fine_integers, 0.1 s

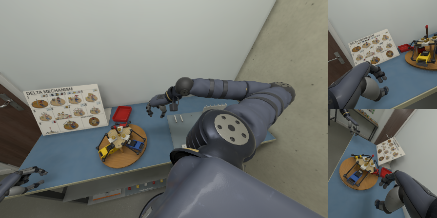R 341 -355 232, 7 3 -100, 94 33 8, 39, tips 14 20 125, 24 74 125, 6 74 126, -10 40 66, -21 39 59. L 611 144 101, -1 -47 -88, -68 65 -34, 16, tips 15 -31 124, 24 -62 125, 6 -63 125, -10 -40 66, -21 -39 59. Base. Head -55 46. Camera 96 -67 662, 40 -57 -72, -82 -57 0
34115,-35461,23162,17983,25237,1057,3933,1449,1980,12465,2394,7404,12535,637,7422,12566,-967,4042,6614,-2103,3884,5945,61131,14422,10107,10533,-26838,6642,1613,1521,-3140,12418,2373,-6241,12516,601,-6267,12550,-991,-4035,6612,-2146,-3906,5926,0,0,0,-9679,7981

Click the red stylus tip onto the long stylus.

done
